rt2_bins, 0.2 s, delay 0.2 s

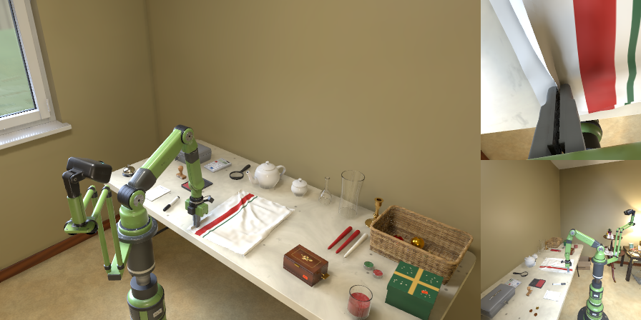R 215 259 -1, -4 -5 -100, 77 -64 0, 2. Camera 363 -1301 1153, 3 89 -45, 100 -4 0

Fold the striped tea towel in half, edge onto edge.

0 128 127 139 128 128 128 251
